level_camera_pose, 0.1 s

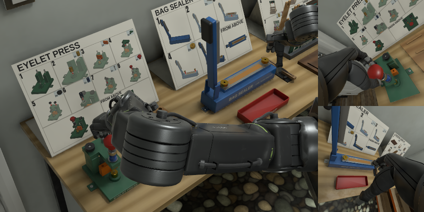R 339 660 909, 0 100 0, -5 0 100, 81, tips 13 -10 103, 18 89 104, 3 89 105, -11 90 102, -24 88 86. L -117 763 689, 0 100 0, 74 0 -67, 34, tips 13 -14 104, 19 -61 105, 5 -60 104, -8 -36 47, -18 -35 43. Base. Camera 939, 1 68 73, 100 -1 0
R585665477500600500495500600081t500500500i500500500m500500500r500500500l500500500 L471691422500600500574500433034t500500500i500500500m500500500r500500500l500500500 B500500500

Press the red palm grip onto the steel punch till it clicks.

L471691422500600500574500433019t503467489i498517495m500515495
